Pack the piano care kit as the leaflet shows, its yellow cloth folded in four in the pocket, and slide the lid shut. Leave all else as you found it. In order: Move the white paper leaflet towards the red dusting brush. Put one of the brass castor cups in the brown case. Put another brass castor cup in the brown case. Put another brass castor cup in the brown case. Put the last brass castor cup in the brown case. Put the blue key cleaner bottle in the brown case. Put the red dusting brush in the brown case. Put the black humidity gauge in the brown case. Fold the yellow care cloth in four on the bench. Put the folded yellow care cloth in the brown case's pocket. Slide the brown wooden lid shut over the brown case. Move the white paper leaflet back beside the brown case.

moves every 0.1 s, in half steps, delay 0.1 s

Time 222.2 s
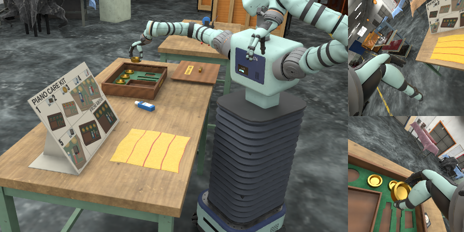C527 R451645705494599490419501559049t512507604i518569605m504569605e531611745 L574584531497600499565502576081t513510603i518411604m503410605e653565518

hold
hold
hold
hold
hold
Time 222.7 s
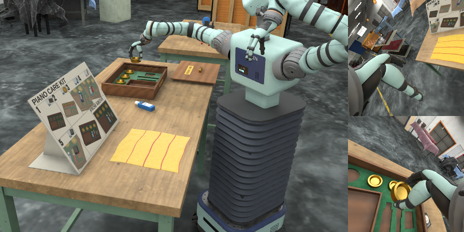C527 R451645704494599490419501559049t512507604i518569605m504569605e531611745 L573584530498600499565502576081t513510603i518411604m503410605e653565518

Re496506498
Re495520497
Re494532495
R498496495500502500500e490524493
R495498488500504500500
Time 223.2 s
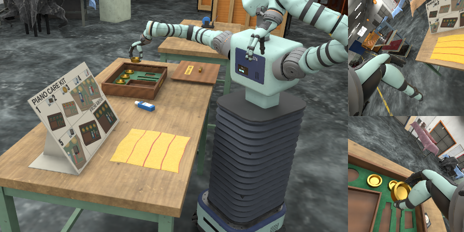C527 R451645705494599490419501559049t512507604i518569605m504569605e530615745 L573584530498600499565502576081t513510603i518411604m503410605e653566518

R490502479500508500500
R482504469499512502500
R476506459499514502500
R471508456500518500500t502515499m500495499e452442458
R470506458499520502500e448488456
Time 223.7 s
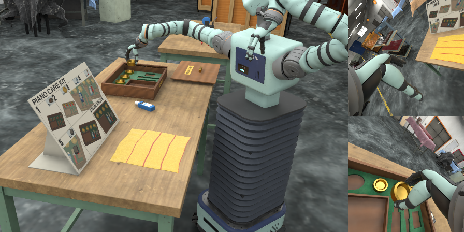C527 R445647697493599491426501567049t512507604i518569605m504569605e523606739 L573584530497600499565502576081t513510603i518411604m503410605e653565519

R470504458499520502500 L503498499
R470506453499518502500
R469506451499518502500
R469508451499518502500
R466510452499518502500
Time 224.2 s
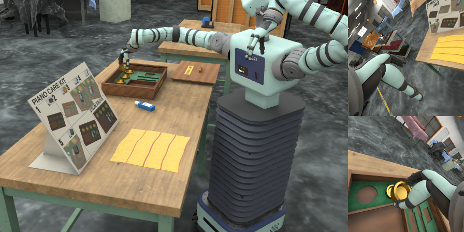C527 R436650685491599492440501580049t513507604i518569605m503569605e508613726 L573584531497600499565502576081t513510603i518411604m503410605e652566518

R467510454501516503500
R472512457501516503500
R478518464499514502500
R485524477499510502500
R492524489
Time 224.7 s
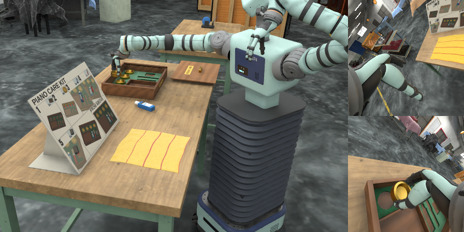C527 R427655674490599494452501588049t513507604i518569605m503569605e498622709 L573584530498600499565502576081t513510603i518411604m503410605e653566518

R499520497t500515499i500491499
R502512501
R504504502
hold
R503496499
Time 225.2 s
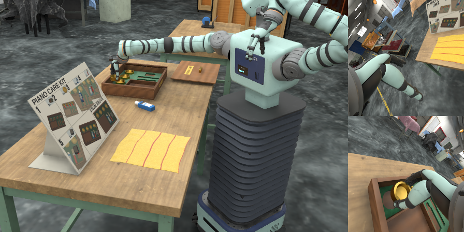C527 R426660673489599494453500588049t513507605i518569605m503569605e498625706 L573584530497600499565502576081t513510603i518411604m503410605e653566518

hold
hold
hold
R504498502
R504502500500502500500
R504506500
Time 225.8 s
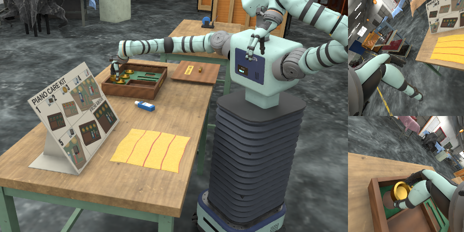C527 R426661673489599494453500588049t513507605i518569605m503569605e498625706 L573584530497600499565502576081t513510603i518411604m503410605e653566519

R504506500
R503506499
R503508499
R504508500
R504506502
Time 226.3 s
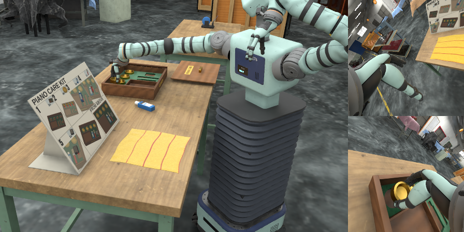C527 R426664673489599494454500589049t513507605i518569605m503569605e498626706 L573584530497600499565502576081t513510603i518411604m503410605e653566519

R504506502
R504508500
R503508499
R503506499
R504506500
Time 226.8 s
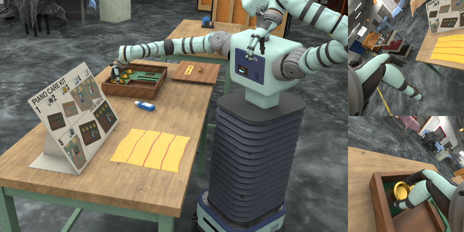C527 R427667673489599494454500589049t513507605i518569605m503569605e498628706 L573584530497600499565502576081t513510603i518411604m503410605e653566519

R504506502
R502506501
R503506499
R503506499
R502506501
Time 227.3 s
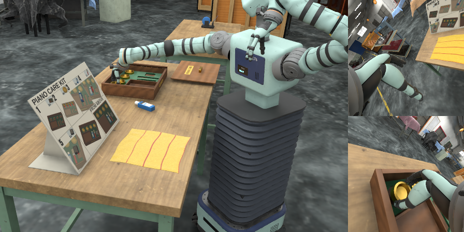C527 R427670673489599494454500589049t513507605i518569605m503569605e499629706 L573584530497600499565502576081t513510603i518411604m503410605e653566519

R504508502
R504508500
R503506499
R503506499
R503506499
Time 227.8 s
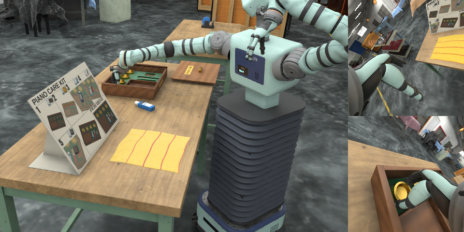C527 R427673673489599494454500589049t513507605i518569605m503569605e499630706 L573584530497600499565502576081t513510603i518411604m503410605e653566519

R502506501
R504504502
R503494499
R503494499
hold
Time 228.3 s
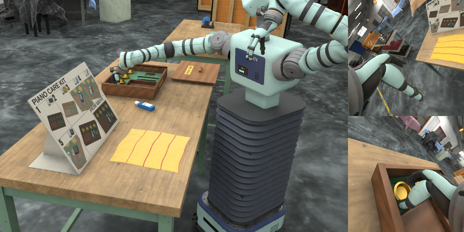C527 R427674673489599494454500589049t513507605i518569605m503569605e499631706 L573584530497600499565502576081t513510603i518411604m503410605e653566518

hold
hold
hold
R502496501t500511499i500493499m500496499
Rt500504500i500498500m500499500
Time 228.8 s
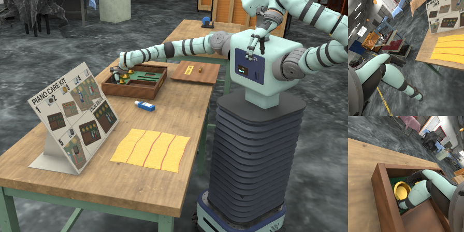C527 R427674673489599494454500589049t513507605i518569605m503569605e499631706 L573584530497600499565502576081t513510603i518411604m503410605e653566519

Rt500499500i500501500m500501500
Rt500499500i500501500
Rt500498500i500502500m500502500
Rt500498500i500502500m500503500
Rt500496500i500505500m500506500
